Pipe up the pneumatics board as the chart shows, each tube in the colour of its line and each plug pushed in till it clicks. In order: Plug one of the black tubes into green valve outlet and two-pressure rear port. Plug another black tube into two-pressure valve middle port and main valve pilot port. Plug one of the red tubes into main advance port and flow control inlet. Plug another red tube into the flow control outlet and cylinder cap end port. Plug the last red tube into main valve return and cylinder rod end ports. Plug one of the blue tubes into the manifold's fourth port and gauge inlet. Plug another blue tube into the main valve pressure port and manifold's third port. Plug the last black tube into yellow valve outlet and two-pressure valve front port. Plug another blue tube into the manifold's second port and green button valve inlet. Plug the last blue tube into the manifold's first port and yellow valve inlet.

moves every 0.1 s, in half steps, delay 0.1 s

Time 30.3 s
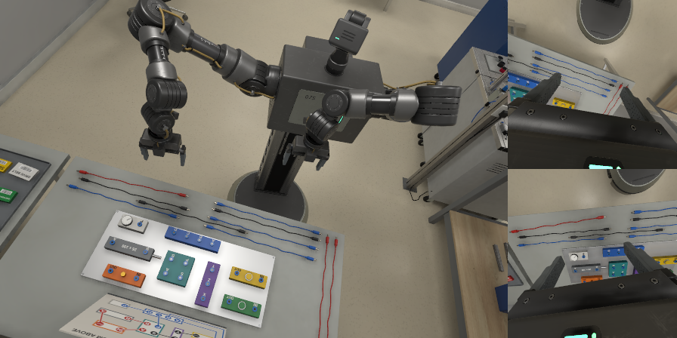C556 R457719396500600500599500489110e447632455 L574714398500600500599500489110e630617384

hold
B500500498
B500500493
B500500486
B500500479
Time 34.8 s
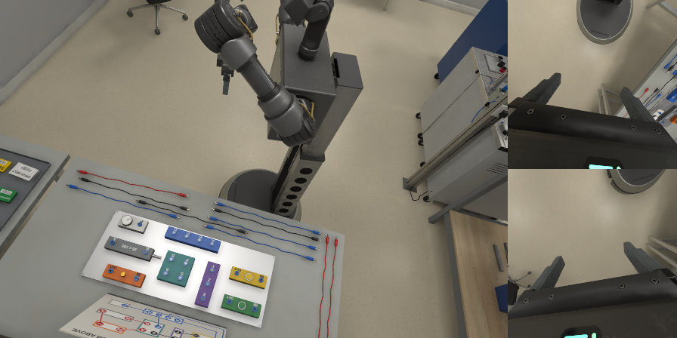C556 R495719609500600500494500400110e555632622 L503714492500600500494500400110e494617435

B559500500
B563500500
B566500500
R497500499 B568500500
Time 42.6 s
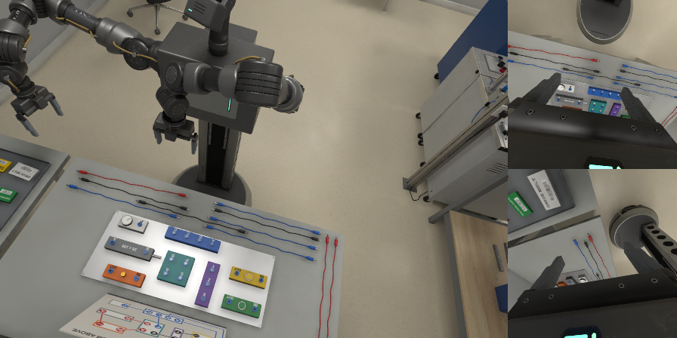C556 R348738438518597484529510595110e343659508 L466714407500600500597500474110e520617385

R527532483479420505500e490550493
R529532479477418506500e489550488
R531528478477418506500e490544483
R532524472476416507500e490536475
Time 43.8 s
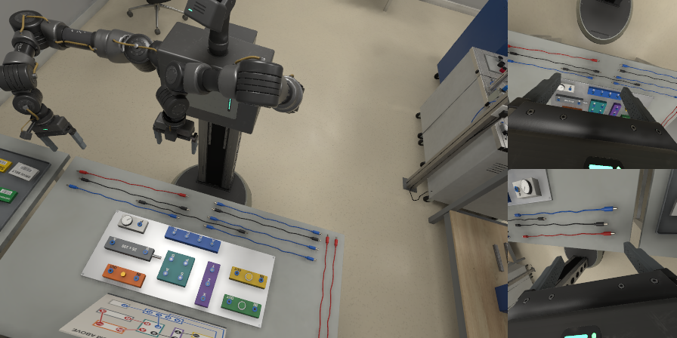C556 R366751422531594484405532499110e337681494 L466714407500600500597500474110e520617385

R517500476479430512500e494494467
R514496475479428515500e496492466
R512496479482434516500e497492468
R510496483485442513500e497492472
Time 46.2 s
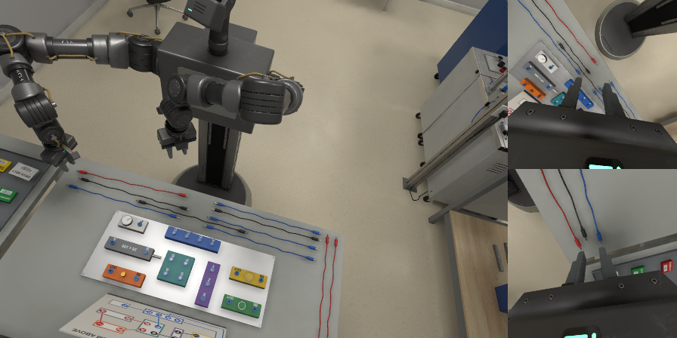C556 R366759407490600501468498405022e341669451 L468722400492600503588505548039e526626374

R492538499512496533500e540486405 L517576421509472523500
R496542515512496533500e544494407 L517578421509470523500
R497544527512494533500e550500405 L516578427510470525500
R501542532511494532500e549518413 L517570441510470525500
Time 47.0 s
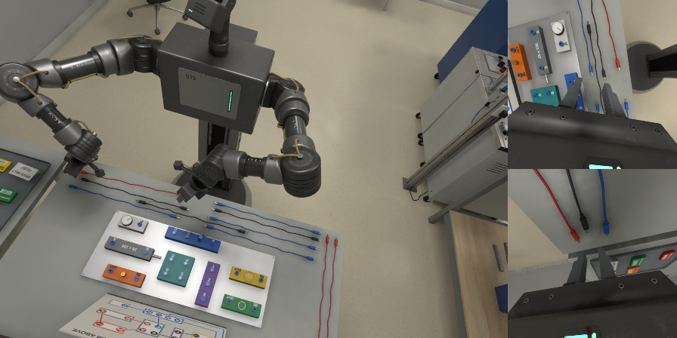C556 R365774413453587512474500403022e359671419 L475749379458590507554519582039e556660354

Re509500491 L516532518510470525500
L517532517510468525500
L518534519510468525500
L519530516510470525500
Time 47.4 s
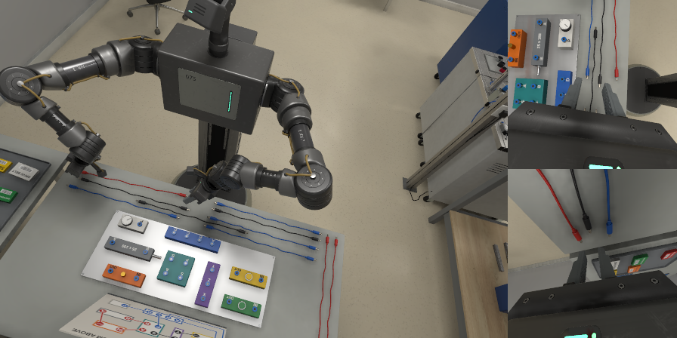C556 R365774414452587513474500403022e360671418 L478755382444583502534521592039e566672352

L520532518510470525500
L520530518510470525500
L520530518510470525500
L519530516510470525500
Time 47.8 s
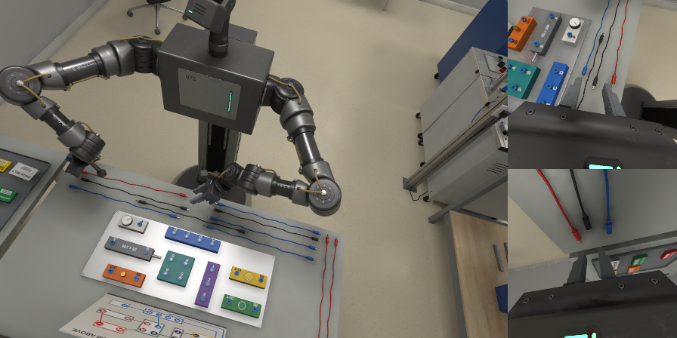C556 R365774414452587513474500403022e360671418 L482761385431572495510517598039e581691355

L520532518510468525500
L520532518510470525500
L522532516510470525500e574612597
L519530513509472523500e561596599
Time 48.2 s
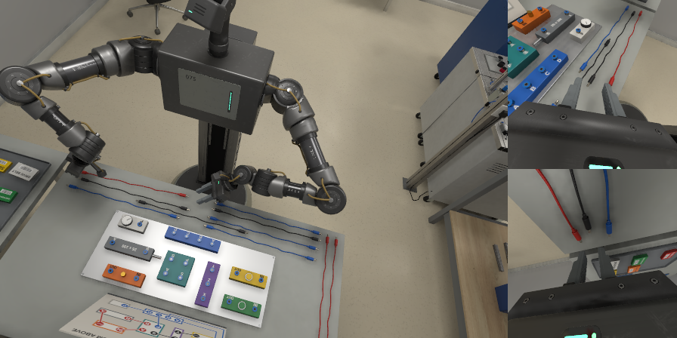C556 R365774414452587513474500403022e360671418 L487769389421559482483507598039e602721373

L518526512507474520500
L513520508506480515500
L508512504504486512500
hold
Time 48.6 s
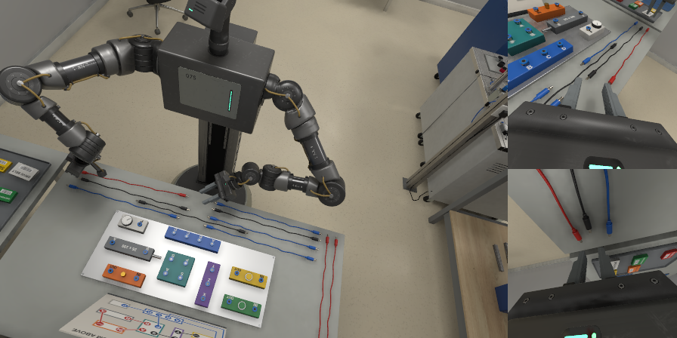C556 R365774414452587513474500403022e360671417 L490773391419552473469501595039e608732386

hold
hold
hold
R504508499
R510518497
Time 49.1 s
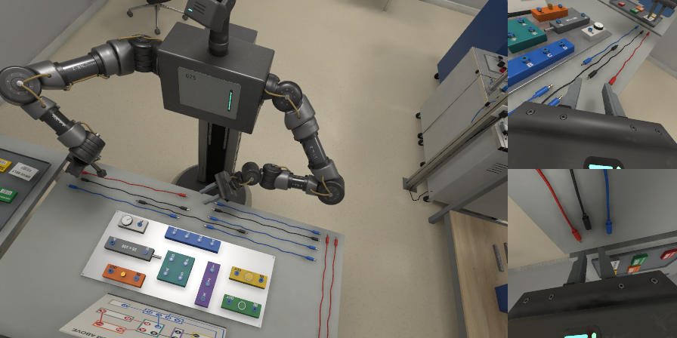C556 R365774414452587513474500403022e360671417 L490773391418550472468500595039e609734389

R518532494
R523540491
R524542493
R521540495
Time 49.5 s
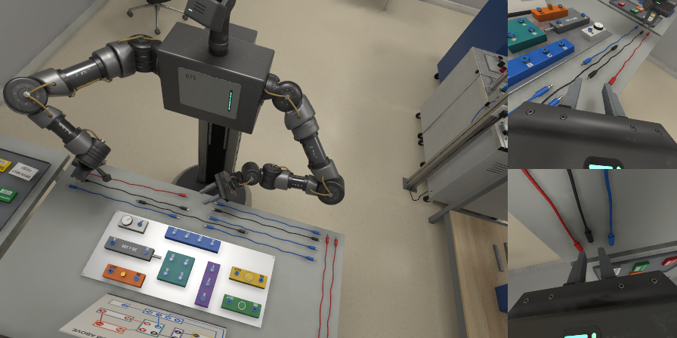C556 R369781412452587513474500403022e363676414 L490773391418550472468500595039e609734389

R512536499
R504528499
R500520500
R498514501
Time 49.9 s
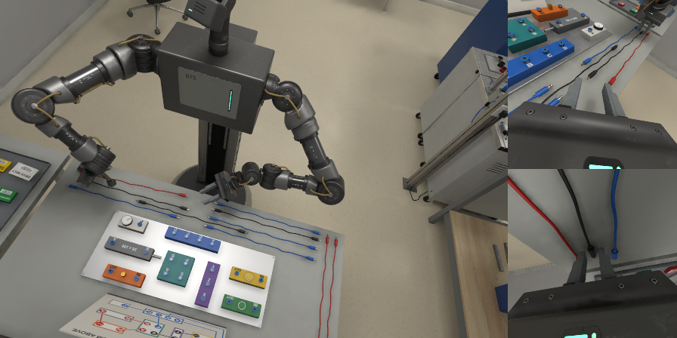C556 R371789412452587513474500403022e366683411 L490773391418550472468500595039e609734389

hold
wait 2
R500500500500500500478
hold
hold
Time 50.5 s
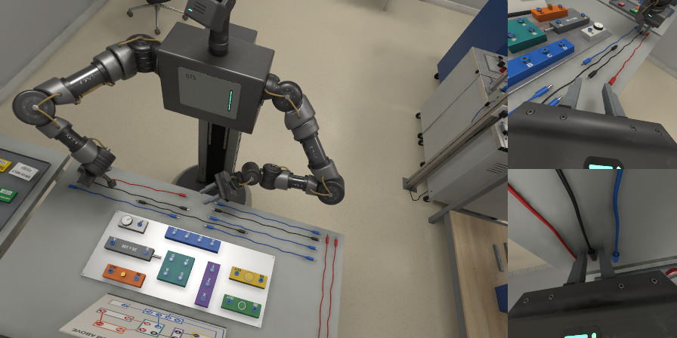C556 R371789412452587513474500403022e366684411 L490773391418550472468500595039e609734389

hold
hold
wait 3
R503488500
R504476499
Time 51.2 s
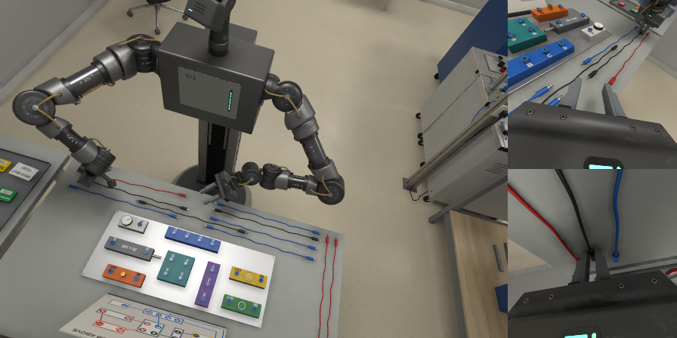C556 R371789412452587513474500403012e366683411 L490773391418550472468500595039e609734389

R519460496500500493500
R536446492497498485500
R557434484494498475500
R575430481494498467500
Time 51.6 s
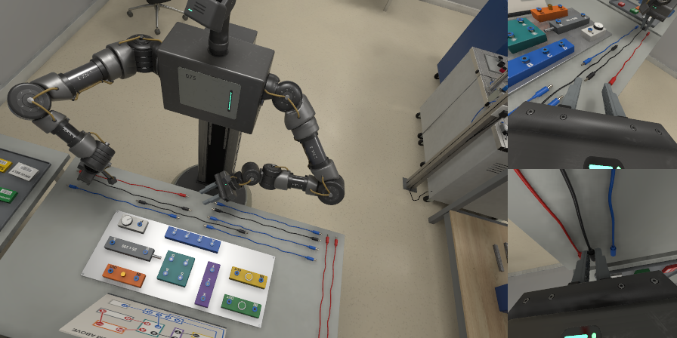C556 R375782411456589511475500403012e364677412 L490773391418550472468500595039e609734389

R584430479493498463500e474434536
R590430478494498460500e480438537
R591430476492498459500
R594430477492498459500
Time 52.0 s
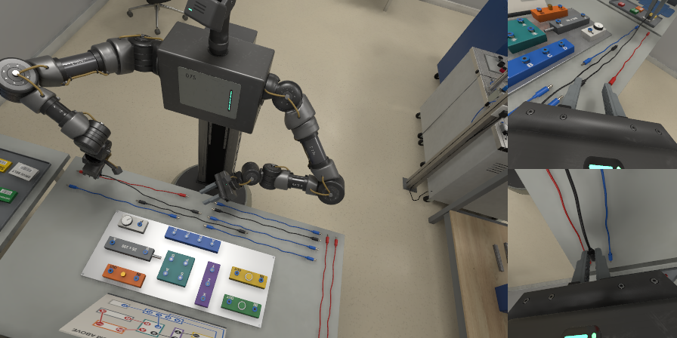C556 R391767407479598506477501403012e360664419 L490773391418550472468500595039e609734389

R597430477494498460500
R601432477494498460500
R606436473492498461500e498476511
R608442472493498463500
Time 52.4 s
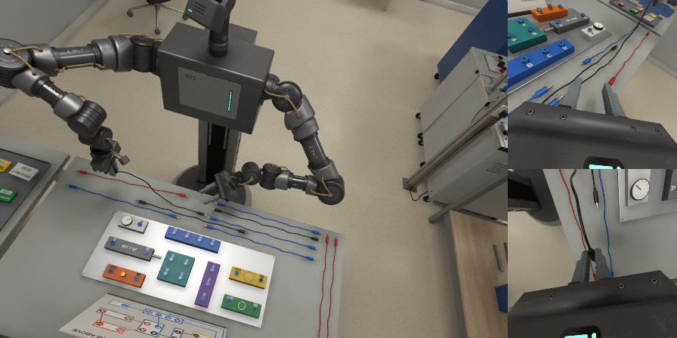C556 R411753402506600501479502402012e357657425 L490773391418550472468500595039e609735389

R609442471493498463500
R611442472493498463500
R608438472493498463500e510496490
R608438472493498463500e512498486
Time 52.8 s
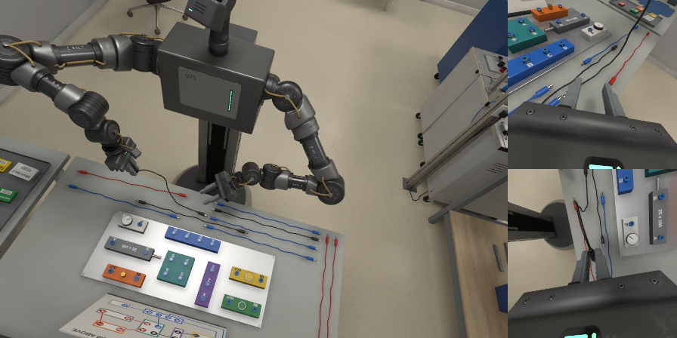C556 R433741397531595496481502402012e358654424 L490773391418550472468500595039e609734389

R607438470492498461500e511506485
R608438472492498461500
R599438473492498461500
R586442475492498461500
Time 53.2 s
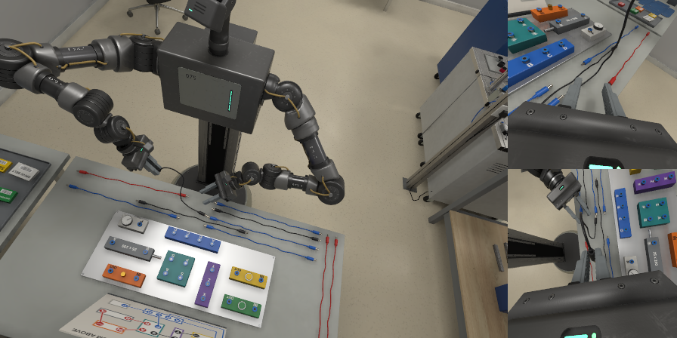C556 R457726391557582492483502401012e362655419 L490773391418550472468500595039e609734389

R563444482494498460500
R542446490494498460500
R527448493492498461500
R517450496493498466500
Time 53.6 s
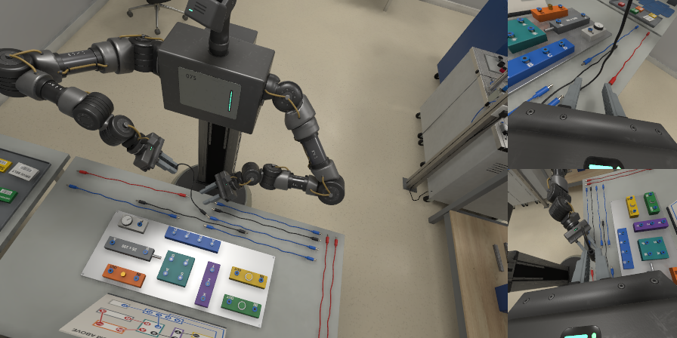C556 R469716388574566490485501401012e360661420 L490773391418550472468500595039e609734389

R512450496494500475500e482516520
R508450497497500485500e489494515
R504452499500500493500e495482511
R503454500e499476508
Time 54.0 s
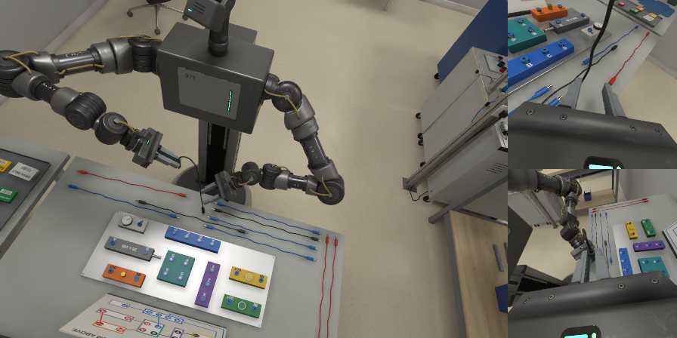C556 R471706387585551487486500401012e356665424 L490773391418550472468500595039e609734389

R500456500
R500458500
R499466498
R500478500
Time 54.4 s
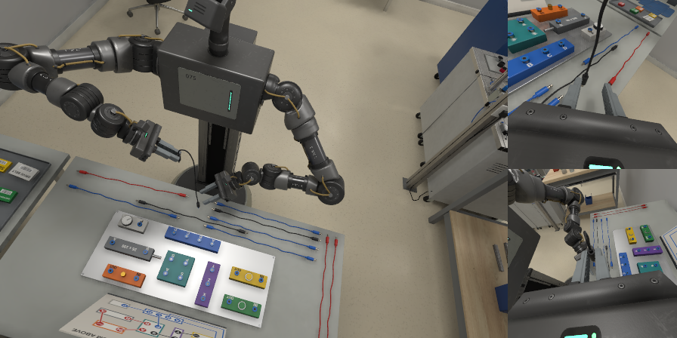C556 R471696387586550488486500401012e356659426 L490773391418550472468500595039e609734389

R500490500
hold
hold
hold
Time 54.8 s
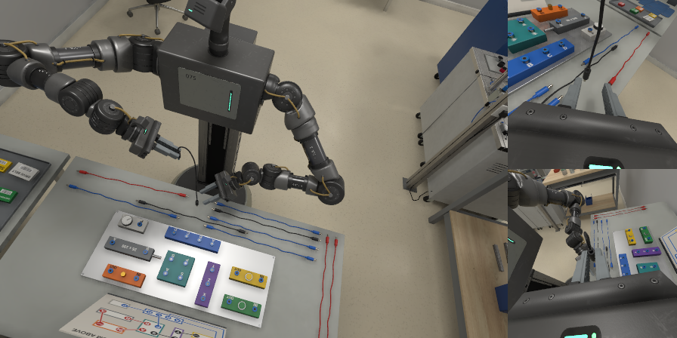C556 R471694387586550488486500401012e356658426 L490773391418550472468500595039e609734389

hold
hold
L500502493
L497504482
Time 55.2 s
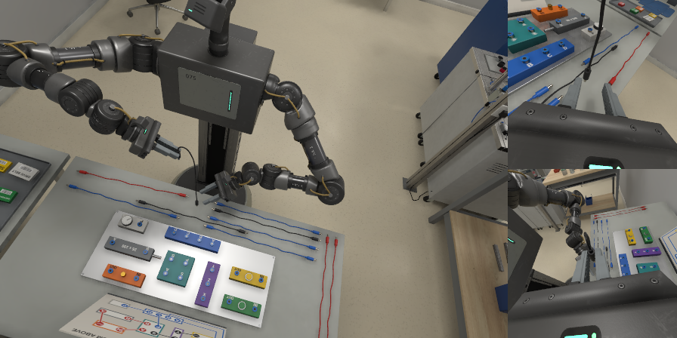C556 R471694387586550488486500401012e356658426 L490773391418550472468500595039e609734389

L485504476
L475504479
L471502484
L477500492
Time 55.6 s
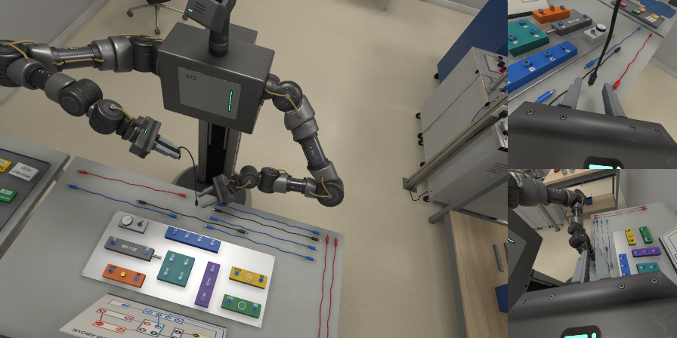C556 R471694387586550488486500401012e356658426 L486774387418550472468500595039e605734385

L488498497
hold
hold
hold
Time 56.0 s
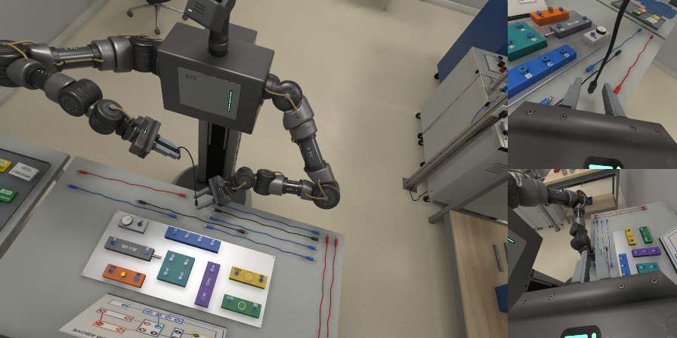C556 R471694387586550488486500401012e356658426 L484774386418550472468500595039e603734384

hold
L500500500500498500461
hold
hold
hold
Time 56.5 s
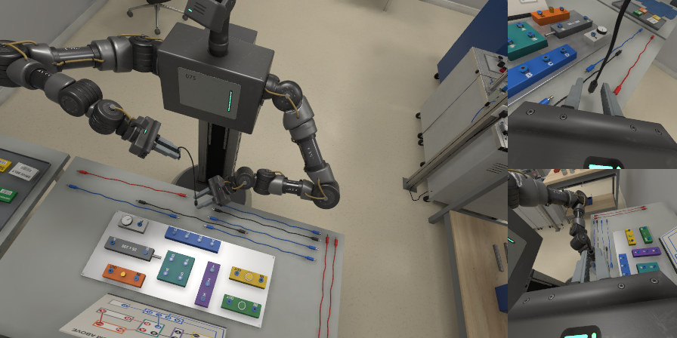C556 R471694387586550488486500401012e356658426 L484774386418550471467500594026e603734384

hold
hold
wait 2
R502508489500502500500 L507498490
R503520473500504500500 L516494474500498500500
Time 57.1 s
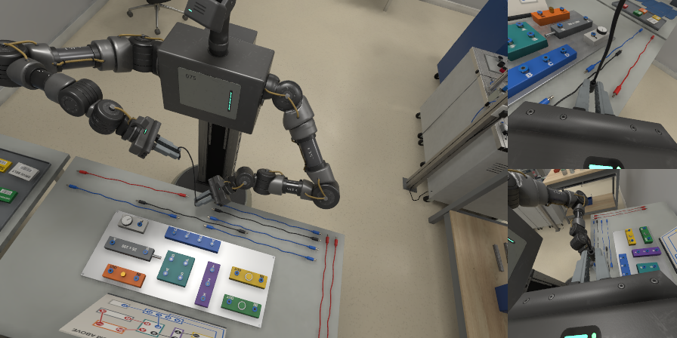C556 R471694386586550487485500401012e356659426 L484774385418550471467500594011e604734384

R503538453500510500500 L528486450500494500500
R505554435500514500500 L538482433500490500500
R507566424500518500500e520538463 L547478417500490500500e538434485
R507570417499520498500e525540463 L549476411500488500500e538430485
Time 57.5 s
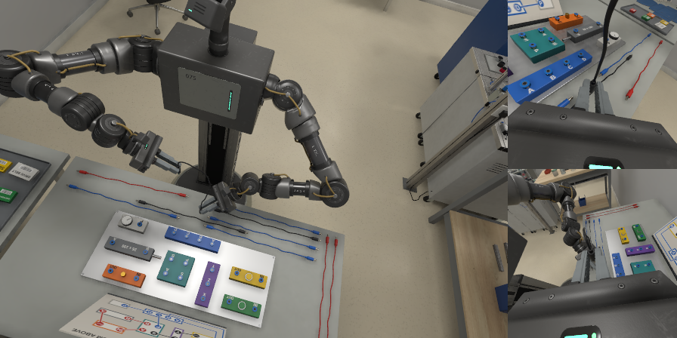C556 R472703376585550482479500402012e358663421 L490771375420550467462500593011e608727382

R506572412499520498500 L551474407500488500500
R504574409500522500500 L551474407500488500500
R504574409500522500500 L551474407500488500500
R506576409498522501500 L552476408500488500500
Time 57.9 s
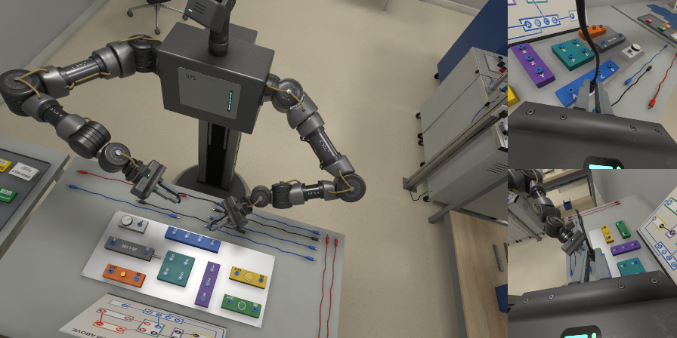C556 R473718358581550470465501406012e364672413 L501766355423550461455500589011e616714380

R514574409497524500500 L548480409500488500500
R520570412499526498500 L542484411500490500500
R529568413500530500500 L533492412500492500500
R538566412500534500500e569548455 L525500415500494500500e493482487
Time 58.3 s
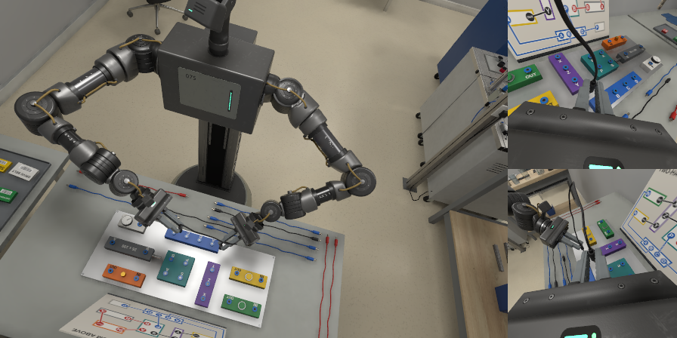C556 R477733339575549457450501414012e372684405 L510762337426550455448500585011e620706381

R546562413499538498500e579548456 L521504416500494500500e488488484
R550560415497540500500 L521504416e486492483
R549562418498538501500 L519506417500496500500e483496483
R547562417500538500500 L519504417500496500500e480498482
